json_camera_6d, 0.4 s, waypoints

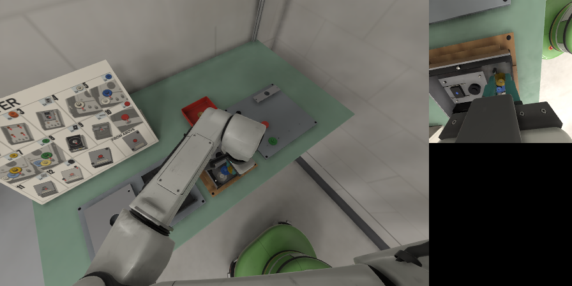R 65 83 532, 0 44 90, 56 75 -36, 22. Base. Head -34 64. Camera 543, 0 -44 -90
{"arm": {"position": [0.065, 0.083, 0.532], "rotation": [0.831, -0.501, 0.241, 0.556, 0.746, -0.365], "gripper": 0.022}, "base": [0.000, 0.000, 0.000], "head": [-0.602, 1.119]}

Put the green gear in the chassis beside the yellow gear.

{"arm": {"position": [0.073, 0.065, 0.504], "rotation": [0.831, -0.501, 0.242, 0.557, 0.747, -0.363], "gripper": 0.027}, "base": [0.000, 0.000, 0.000], "head": [-0.602, 1.119]}
